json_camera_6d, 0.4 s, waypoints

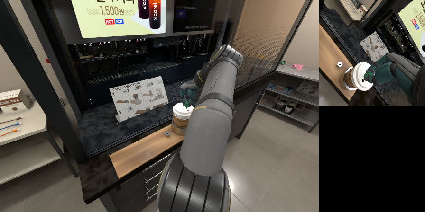R 108 -11 512, 7 79 61, -66 -42 62, 5, tips 12 27 105, 18 44 106, 3 46 105. Base. Camera 652, 0 -83 -56
{"arm": {"position": [0.108, -0.011, 0.512], "rotation": [-0.752, 0.441, -0.491, -0.656, -0.423, 0.625], "gripper": 0.005, "thumb": [0.012, 0.027, 0.105], "index": [0.018, 0.044, 0.106], "middle": [0.003, 0.046, 0.105]}, "base": [0.000, 0.000, 0.000]}

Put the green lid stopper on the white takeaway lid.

{"arm": {"position": [0.121, -0.012, 0.516], "rotation": [-0.752, 0.442, -0.488, -0.655, -0.423, 0.626], "gripper": 0.000, "thumb": [0.014, 0.036, 0.103], "index": [0.017, 0.038, 0.104], "middle": [0.003, 0.045, 0.105]}, "base": [0.000, 0.000, 0.000]}
